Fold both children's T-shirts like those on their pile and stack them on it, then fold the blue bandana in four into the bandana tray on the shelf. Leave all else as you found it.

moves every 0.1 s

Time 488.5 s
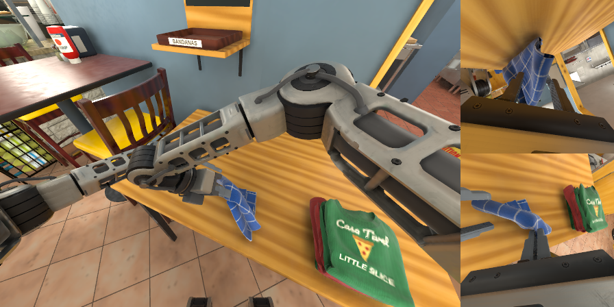C545 R496594307565574516574442465003e526525303 L488606328591536478540440569050e399567282 E500545

L500500500500500500496
hold
hold
hold
L500500500500500500494
hold
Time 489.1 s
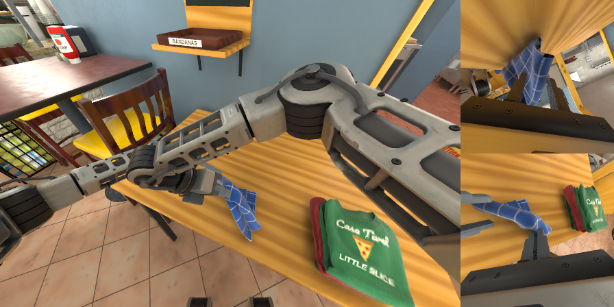C545 R496594307565574516574442465003e526525303 L488606327591536478540440569040e399567282 E500545

L500500499500500500495
L500501499
L500501500500500500495
L501501500
L501500500500500500495
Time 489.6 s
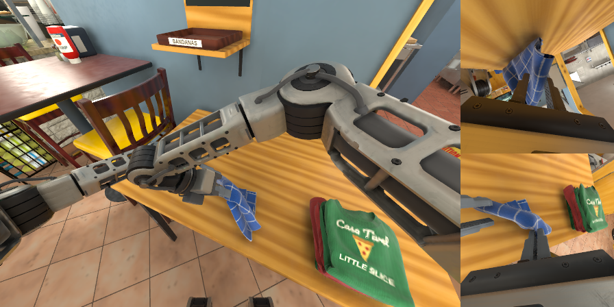C545 R496594307565574516574442465003e526525303 L488606327591536478540440569030e399567282 E500545

L502500500
L502501500500500500495
L503502500
L503502500500500500492
L503502500
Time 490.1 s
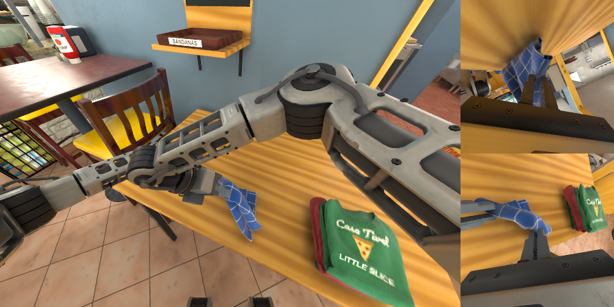C545 R496594307565574516574442465003e526525303 L489607327591536478540440569012e399568282 E500545

L503502500500500500497
hold
L501501500500500500497
L501501500
L501501500
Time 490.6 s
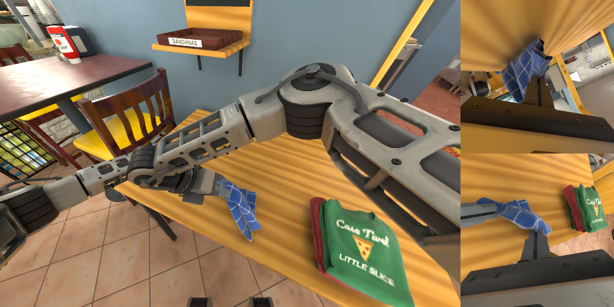C545 R496594307565574516574442465003e526525303 L490608327591536478540440569004e400568283 E500545

L501501500
L501501500
hold
hold
hold
R500498500499498501500 L499497500502500502500
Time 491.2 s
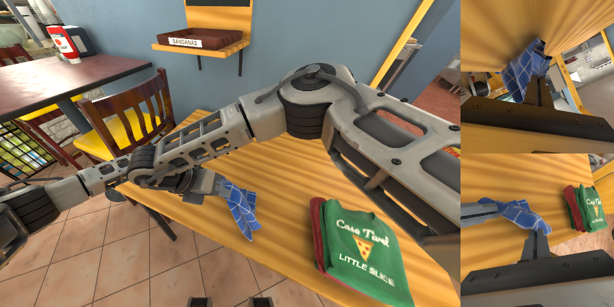C545 R496594307565574516574442465003e526525303 L490608327591536478540440569004e401568283 E500545

R500497499498497502500 L499494501503501503500
R500496499497496502500 L498492501504502504500
R501496500497496502500e502490500 L498492501505502504500
R500495499497495502500e501486499 L498490502506502505500
R500495498496494502500e504488500 L498490502506502505500
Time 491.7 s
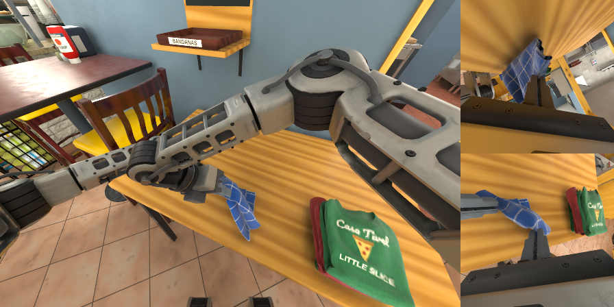C545 R496591306561577517578444474003e528520304 L489604328587544479547438563004e398564284 E500545

R501496499496494502500e506492501 L499488503506502505500
R502496499496494502500 L499488503506502506500
R501495500496493501500 L498488502506502506500
R501494500497493501500 L498487502507503506500
R501494500497493502500 L498486502507503507500
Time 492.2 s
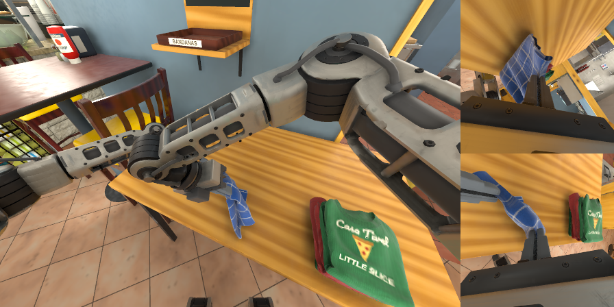C545 R497589306557580519582445488003e531517304 L489598329581556481556436553004e396557286 E500545

R501494500496492502500 L498486502507503507500
R502494500496491501500 L499485502507503507500
R502494500497491501500 L499485502507503508500
R501493500497491501500 L499485503508503508500
R501493500497491500500 L498485503508503508500
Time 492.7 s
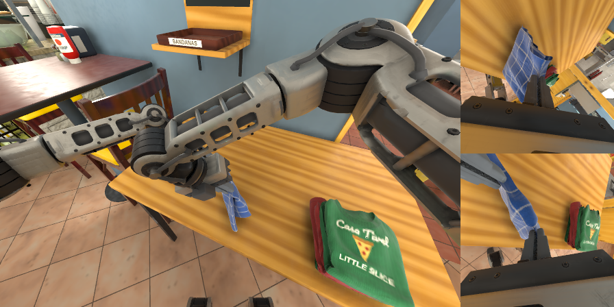C545 R497586306551583522585447505003e536514305 L488590331571569486567439541004e396549289 E500545

R501494501497490500500 L499484502507503508500
R501494501498490500500 L500484502507503508500
R500494501498490500500 L501484502508503509500
R501494501498490499500e502487497 L501484502508502508500
R503493502499489499500e502480495 L499485501506498506500
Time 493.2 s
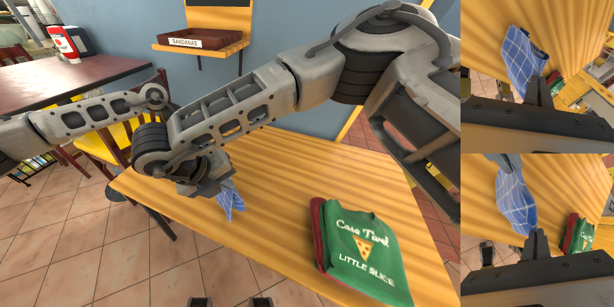C545 R498582306546584528582447523003e538510304 L488581332559580494578445529004e397540293 E500545

R504490503500488499500e505481495 L497486500503494503500
R506489504501487499500 L497487500502490500500
R508489505501487498500 L498488500502488499500
R508488506501487498500 L498488499501487499500
R508488506501487499500 L498488498501487499500
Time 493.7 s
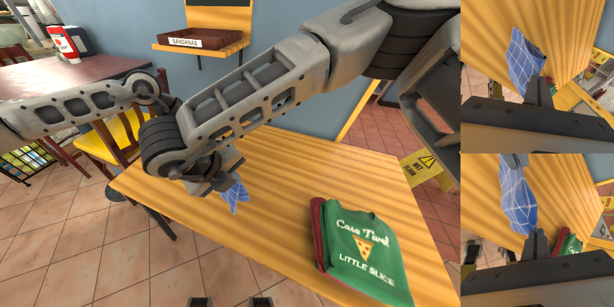C545 R501576309541582539572445541003e543502303 L486574332557581508573445541004e393536290 E500545

R509489506501487499500 L498489499501487498500
R509489506501488499500 L500490499501488498500
R508489507501488498500 L501490498501488499500
R508490507501488498500 L501490497501488499500
R509490507501489499500 L501490498501489499500
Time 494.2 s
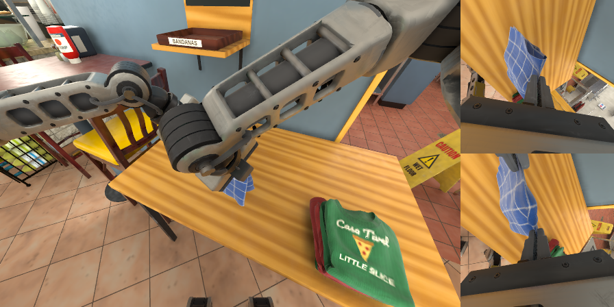C545 R506571312532581550559442556003e552497301 L486568331556580523560442555004e390532288 E500545

R509490507501489499500 L501490499501489499500
R508490507501489499500 L502490498501489499500
R507490506501490499500 L502491497501490499500
R507491506501491499500 L502492498501491499500e501492501
R506493506501491499500 L502492498500491499500
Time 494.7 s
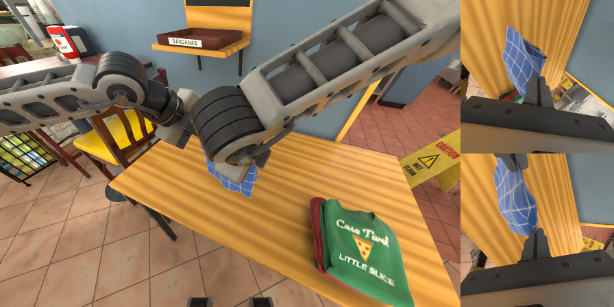C545 R510565316523579556547440565003e563494299 L487563330552578535547440564004e390529288 E500545

R506493505501492499500 L502492498500491499500
R506493505501492499500 L503493499501492499500
R505493505501493499500 L503493499501493499500
R504494504501494499500 L502494498501494499500
R502496502
